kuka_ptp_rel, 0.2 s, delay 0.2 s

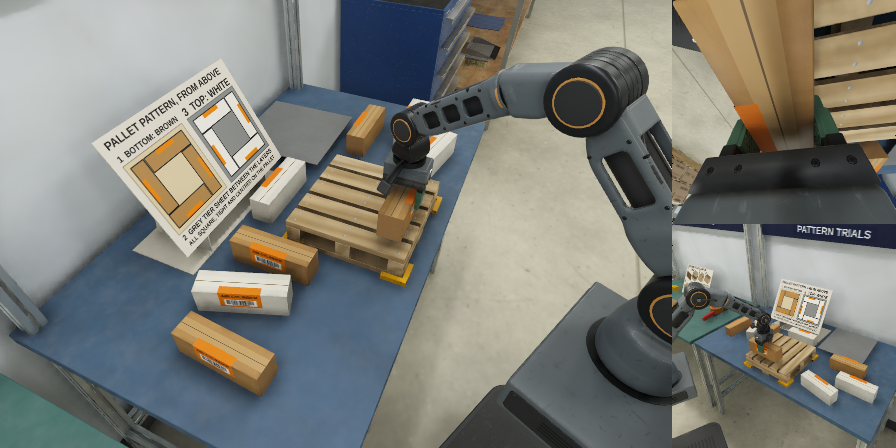R joints 1 42 86 0 52 -115, 581 -6 148, -1 0 -100, 91 41 -1, 57. Torso joints 524. Base. Camera 126 603 791, 53 -47 -70, -66 -75 0

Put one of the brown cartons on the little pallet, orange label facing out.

PTP_REL {A1 0.00, A2 1.13, A3 -0.10, A4 0.01, A5 -1.02, A6 0.00}
GRIP(47.0)
